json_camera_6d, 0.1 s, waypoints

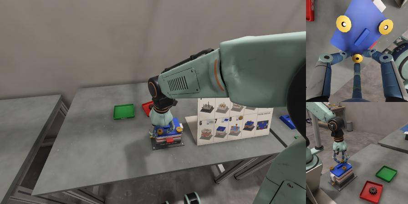R 31 130 565, 0 72 70, 29 67 -69, 35, tips 0 -25 146, 22 12 147, -22 13 146. Base. Camera 619, 0 -71 -70
{"arm": {"position": [0.031, 0.130, 0.565], "rotation": [0.957, -0.204, 0.204, 0.289, 0.668, -0.686], "gripper": 0.035, "thumb": [0.000, -0.025, 0.146], "index": [0.022, 0.012, 0.147], "middle": [-0.022, 0.013, 0.146]}, "base": [0.000, 0.000, 0.000]}

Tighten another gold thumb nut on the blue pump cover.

{"arm": {"position": [0.033, 0.129, 0.565], "rotation": [0.959, -0.200, 0.202, 0.284, 0.670, -0.686], "gripper": 0.036, "thumb": [0.000, -0.026, 0.146], "index": [0.023, 0.012, 0.147], "middle": [-0.022, 0.014, 0.146]}, "base": [-0.001, 0.000, 0.000]}
